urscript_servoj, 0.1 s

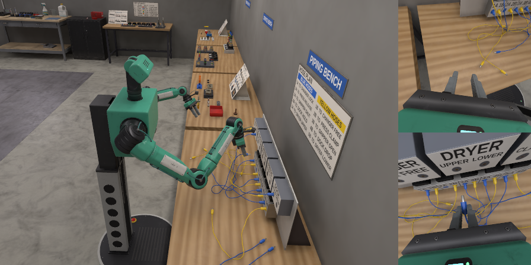R joints 50 -3 -38 89 16 -112 42, 667 14 244, 37 -1 -93, -1 -100 0, 13. L joints -45 50 55 121 86 -71 -30, 381 555 217, 56 -27 -79, -44 -90 0, 33. Torso joints 732. Base. Camera 388 -1402 1184, 1 87 -50, 100 1 3
servoj([0.8749, -0.0470, -0.6690, 1.5454, 0.2796, -1.9557, 0.7392]) # right
rq_move(225) # right
servoj([-0.7928, 0.8801, 0.9617, 2.1070, 1.5052, -1.2463, -0.5181]) # left
rq_move(179) # left
set_torso([0.732])
set_base([0.000, 0.000, 0.0000])

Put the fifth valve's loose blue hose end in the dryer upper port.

servoj([0.9178, -0.0683, -0.6598, 1.4139, 0.2793, -1.8669, 0.7079]) # right
rq_move(255) # right
servoj([-0.7931, 0.8796, 0.9624, 2.1084, 1.5055, -1.2465, -0.5178]) # left
set_base([0.000, 0.000, 0.0001])
